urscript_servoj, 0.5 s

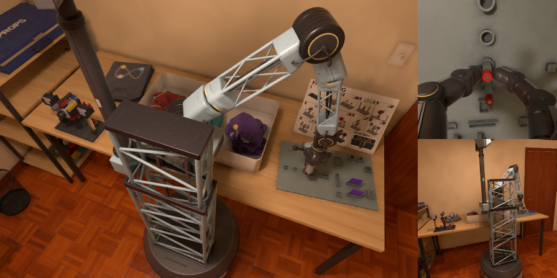R joints 63 45 -3 118 21 16 -88, 312 -505 59, 7 0 -100, 100 6 7, 13, tips 0 -20 176, 30 123 159, 0 17 178, -30 125 156. Torso joints 581. Base. Camera -507 -310 1181, 57 22 -79, 36 -93 0
servoj([1.1001, 0.7829, -0.0464, 2.0678, 0.3594, 0.2810, -1.5356])
rq_move(233)
set_thumb([0.000, -0.020, 0.176])
set_index([0.030, 0.123, 0.159])
set_middle([0.000, 0.017, 0.178])
set_ring([-0.030, 0.125, 0.156])
set_torso([0.581])
set_base([0.000, 0.000, 0.0000])

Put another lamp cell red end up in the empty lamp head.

rq_move(255)
set_thumb([0.000, -0.011, 0.173])
set_index([0.030, 0.118, 0.163])
set_middle([0.000, 0.004, 0.173])
set_ring([-0.030, 0.118, 0.163])
set_base([0.000, 0.000, 0.0002])
